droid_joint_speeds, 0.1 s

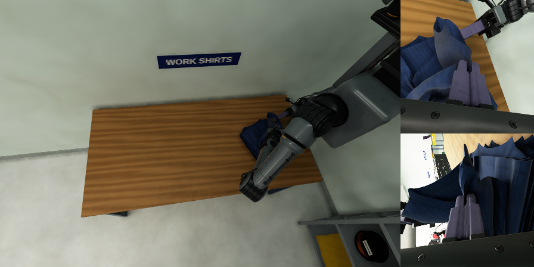R joints 22 52 -91 83 -2 41 -80, 250 -135 147, 7 95 -30, 15 -31 -94, 2. L joints -24 47 -54 126 -2 -18 -147, 170 11 255, 34 -76 -55, -70 -60 40, 5. Torso joints 692. Base. Camera -27 792 1271, 35 -28 -89, -50 -86 8

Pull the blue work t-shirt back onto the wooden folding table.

[0.02, 0.30, -0.03, 0.65, 0.05, -0.81, -0.20, 1.00, -0.23, 0.14, -0.04, 0.18, 0.26, 0.15, -0.28, 0.94, 0.000, 0.000, 0.000, 0.00]
